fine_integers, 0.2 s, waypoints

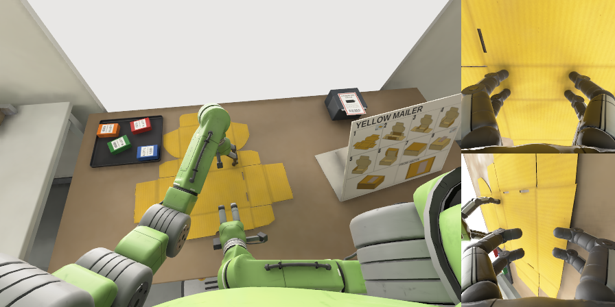R 269 -27 782, 67 2 -74, -74 -2 -67, 44, tips 18 -30 131, 18 30 130, -18 30 130, -18 -30 130. L 492 -16 757, 1 0 -100, 0 100 0, 98, tips 18 58 146, 18 -56 147, -18 -58 147, -18 56 147. Base. Camera 97 -10 1499, 49 -7 -87, -13 -99 0
26893,-2703,78221,-18161,17680,-6805,4405,1828,-3006,13084,1842,2999,13040,-1842,3024,13040,-1842,-3036,13045,49212,-1637,75710,-55,31320,-65,9758,1821,5764,14642,1842,-5594,14666,-1842,-5758,14669,-1842,5617,14656,0,0,0

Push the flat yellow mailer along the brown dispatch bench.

26919,-2696,78205,-18161,17682,-6806,4432,1829,-3013,13083,1842,2976,13039,-1842,3019,13067,-1842,-3079,13040,48199,-1489,74856,140,31424,-40,9439,1826,5743,14621,1842,-5351,14768,-1842,-5727,14694,-1842,5220,14789,-4,-1,0
